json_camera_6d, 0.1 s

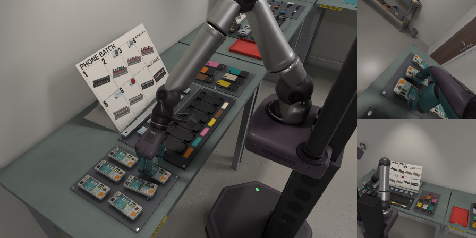R -79 154 878, 0 75 66, -52 56 -64, 50, tips 15 15 125, 23 80 125, 6 80 125, -10 40 66, -21 39 59. Camera 737, 0 -75 -67
{"arm": {"position": [-0.079, 0.154, 0.878], "rotation": [0.851, 0.351, -0.390, -0.524, 0.565, -0.637], "gripper": 0.050, "thumb": [0.015, 0.015, 0.125], "index": [0.023, 0.080, 0.125], "middle": [0.006, 0.080, 0.125], "ring": [-0.010, 0.040, 0.066], "little": [-0.021, 0.039, 0.059]}}

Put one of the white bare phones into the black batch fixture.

{"arm": {"position": [-0.079, 0.167, 0.890], "rotation": [0.852, 0.351, -0.390, -0.524, 0.564, -0.638], "gripper": 0.048, "thumb": [0.015, 0.014, 0.125], "index": [0.023, 0.079, 0.125], "middle": [0.006, 0.079, 0.125], "ring": [-0.010, 0.040, 0.067], "little": [-0.021, 0.039, 0.060]}}
